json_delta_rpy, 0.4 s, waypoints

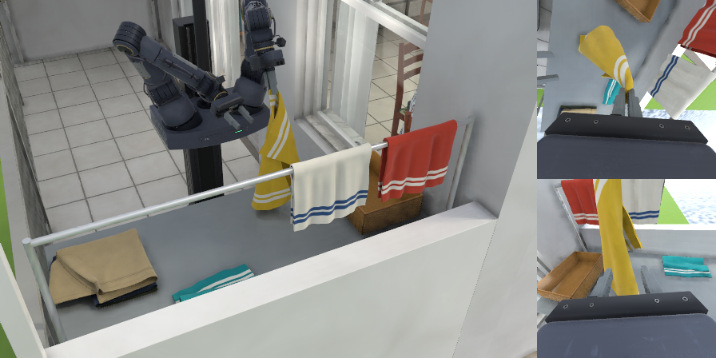R 465 -33 1138, 92 26 -31, 27 -96 0, 50. L 585 23 1306, 47 0 -88, 83 35 44, 4. Base. Camera 1998 -658 2143, -72 34 -60, 43 90 0

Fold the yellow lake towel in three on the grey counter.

{"right": {"position": {"x": 7.8, "y": -29.6, "z": 2.6}, "rotation": {"roll": -0.6, "pitch": 1.2, "yaw": 7.0}, "grip": 0.48}, "left": {"position": {"x": -0.4, "y": -0.4, "z": 0.4}, "rotation": {"roll": 0.0, "pitch": 0.0, "yaw": 0.1}, "grip": 0.00}}
